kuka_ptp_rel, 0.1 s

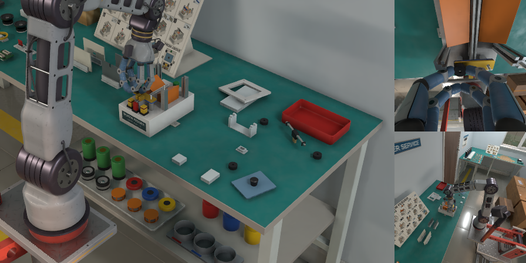R joints -8 6 112 2 77 100, 679 61 119, -26 0 -97, -4 -100 1, 18, tips 18 -17 146, 18 17 146, -18 5 142, -18 -5 142. Torso joints 156. Base. Camera -389 -1053 1100, 62 51 -59, 64 -76 2

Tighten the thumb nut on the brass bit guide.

GRIP(21.1)
SET_thumb({thumb_x 0.0, thumb_y -1.0, thumb_z -0.6})
SET_index({index_x 0.0, index_y 1.1, index_z -0.7})
SET_middle({middle_x 0.0, middle_y 1.7, middle_z -0.5})
SET_ring({ring_x 0.0, ring_y -1.1, ring_z -0.2})
